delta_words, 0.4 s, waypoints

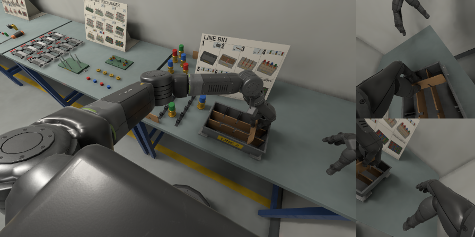R 492 449 159, 0 100 0, 46 0 89, 96, tips 15 -12 123, 21 106 124, 4 106 125, -13 107 122, -28 104 102. L 332 518 311, 0 100 -5, -97 2 26, 0, tips 14 -37 124, 24 -50 126, 7 -54 125, -10 -42 59, -21 -40 54. Base. Head 28 56. Camera 1475, 0 83 56, 100 0 0

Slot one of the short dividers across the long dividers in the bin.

L left 1 down 19 away 1 tipaway 0 close 1t503492498i500500500m500502499r500500500l500500500 B500500500
